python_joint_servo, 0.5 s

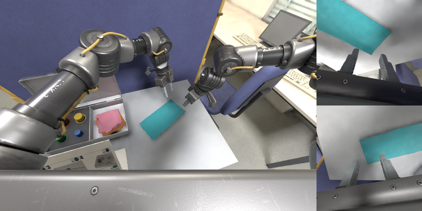R joints 96 33 -111 115 -58 -10 128, 496 -165 140, 15 21 -96, -66 75 6, 47. L joints 90 -10 -109 46 -69 32 30, 564 -57 141, -23 -26 -94, 85 -53 -6, 47. Torso joints 782. Base. Head 0 56. Camera 120 0 665, 56 0 -83, 0 -100 0
right.servo_j([1.672, 0.574, -1.933, 2.007, -1.016, -0.168, 2.236])
right.gripper.move(0.047)
left.servo_j([1.577, -0.180, -1.906, 0.811, -1.209, 0.565, 0.517])
left.gripper.move(0.047)
torso.move(0.782)
base.move(0.000, 0.000, 0.000)
head.move(-0.002, 0.980)

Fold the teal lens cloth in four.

right.servo_j([1.673, 0.574, -1.930, 2.009, -1.019, -0.167, 2.237])
left.servo_j([1.579, -0.180, -1.909, 0.813, -1.207, 0.569, 0.520])
torso.move(0.722)
